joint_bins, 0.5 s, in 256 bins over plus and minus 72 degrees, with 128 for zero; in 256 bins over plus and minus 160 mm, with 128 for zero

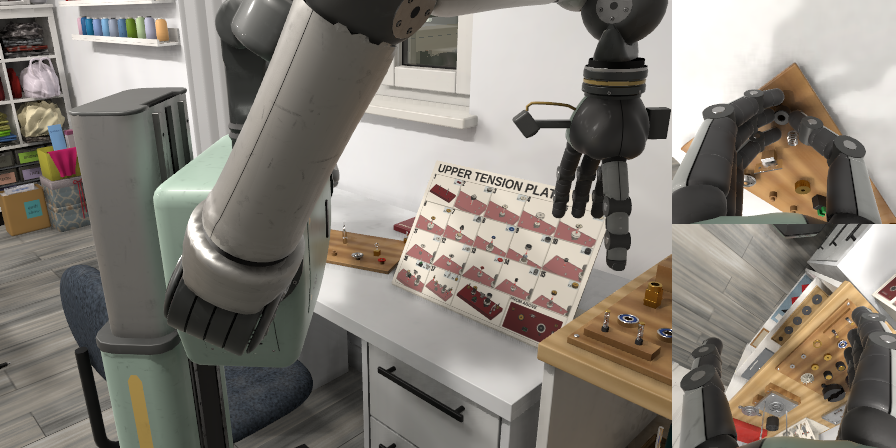R joints 155 18 -123 94 -84 59 60, 467 -131 376, 0 0 -100, 0 100 0, 126, tips 0 -75 145, 23 74 147, 0 74 147, -23 74 147. L joints 31 123 -127 69 1 49 -80, -127 818 29, 0 0 -100, 88 47 0, 13, tips 0 14 144, 23 -9 145, 0 -17 147, -23 -9 145. Torso joints 565. Base. Camera 261 -788 629, -12 93 -35, 99 11 -4

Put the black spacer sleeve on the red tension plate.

128 128 128 128 128 128 128 255 128 128 128 128 128 128 128 128 128 128 128 128 126 129 129 128 128 129 128 0 128 128 128 128 128 128 128 128 128 128 128 128 128 128 128 128
